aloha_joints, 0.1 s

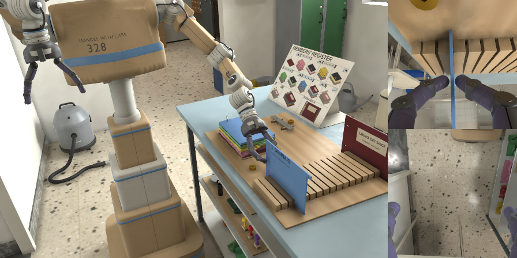R joints 126 8 -125 62 -84 45 45, 470 -217 395, 0 0 -100, 0 100 0, 126, tips 0 -74 146, 0 74 147. L joints 38 31 -41 56 -16 -25 -36, 633 370 86, 77 -1 -64, 2 100 0, 7, tips 0 12 146, 0 -12 147. Torso joints 653. Base. Camera 1410 -108 679, -85 26 -46, 34 93 -10
[0.671, 0.537, -0.713, 0.983, -0.284, -0.436, -0.623, 0.05, 0.000, 0.012, 0.146, 0.000, -0.012, 0.147, 2.207, 0.135, -2.186, 1.078, -1.465, 0.782, 0.784, 1.00, 0.000, -0.074, 0.146, 0.000, 0.074, 0.147, 0.653, 0.000, 0.000, 0.000]

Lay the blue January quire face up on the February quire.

[0.672, 0.538, -0.712, 0.983, -0.285, -0.436, -0.623, 0.03, 0.000, 0.010, 0.146, 0.000, -0.009, 0.147, 2.207, 0.135, -2.186, 1.078, -1.465, 0.782, 0.784, 1.00, 0.000, -0.074, 0.146, 0.000, 0.074, 0.147, 0.653, 0.000, 0.000, 0.000]
